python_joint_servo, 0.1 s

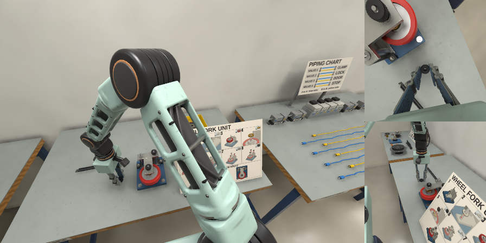R joints -25 40 19 104 -20 39 -17, 402 318 70, 0 0 -100, -96 29 0, 26. Torso joints 452. Base. Camera 2 116 716, 73 -17 -66, -23 -97 0
arm.servo_j([-0.444, 0.697, 0.338, 1.823, -0.345, 0.676, -0.300])
arm.gripper.move(0.026)
torso.move(0.452)
base.move(0.000, 0.000, 0.000)

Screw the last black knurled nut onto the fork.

arm.servo_j([-0.319, 0.649, 0.480, 1.821, -0.410, 0.768, -0.694])
arm.gripper.move(0.015)
